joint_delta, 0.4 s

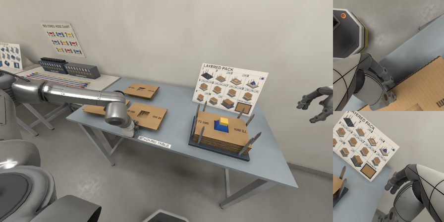R joints 57 102 -51 128 70 -58 58, 581 -434 263, 8 1 -100, 99 -8 8, 56, tips 13 15 134, 26 87 135, 7 87 135, -11 43 71. L joints 72 82 -86 127 -117 59 66, 520 305 51, 86 -5 -52, 51 -4 86, 4, tips 16 -37 134, 25 -57 135, 8 -57 135, -11 -43 65. Torso joints 698. Base. Head 14 41. Camera 137 20 554, 73 19 -66, 25 -97 0

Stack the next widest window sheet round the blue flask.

R500500500500500500500501t500500500i500500500m500499500r500500500 L451533542607278508652496t502479492i498509496m498511494r500499496 B500500500 E499500
